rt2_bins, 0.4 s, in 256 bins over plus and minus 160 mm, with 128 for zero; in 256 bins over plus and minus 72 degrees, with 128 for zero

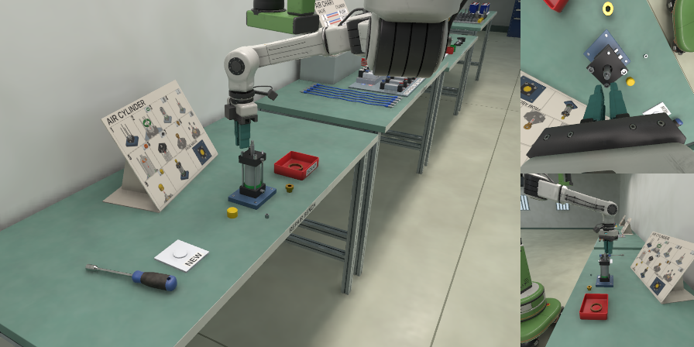R 848 -102 183, 0 0 -100, -97 25 0, 14. Base. Camera -52 676 684, 65 -61 -45, -68 -73 1

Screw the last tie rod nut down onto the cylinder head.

0 112 131 154 128 128 167 203 128 128 128
